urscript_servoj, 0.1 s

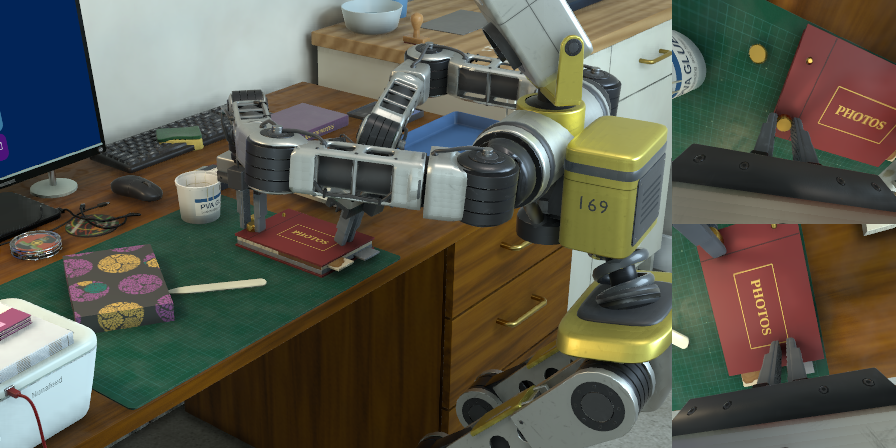R joints 94 -1 -95 104 -106 93 -66, 362 75 41, 34 -5 -94, -15 -99 0, 9. L joints 94 23 -96 74 95 -87 -41, 528 110 42, 0 0 -100, -100 3 0, 21. Torso joints 232. Base. Camera -524 1561 843, 47 -78 -41, -86 -52 -1
servoj([1.6359, -0.0211, -1.6511, 1.8205, -1.8518, 1.6209, -1.1465]) # right
rq_move(234) # right
servoj([1.6464, 0.4004, -1.6782, 1.2923, 1.6581, -1.5172, -0.7132]) # left
rq_move(207) # left
set_torso([0.232])
set_base([0.000, 0.000, 0.0000])

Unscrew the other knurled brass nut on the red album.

servoj([1.6300, -0.0216, -1.6581, 1.8183, -1.8548, 1.6166, -1.1470]) # right
rq_move(233) # right
servoj([1.6561, 0.3988, -1.6970, 1.2908, 1.6721, -1.5058, -0.2180]) # left
rq_move(255) # left
set_base([0.000, 0.000, -0.0003])
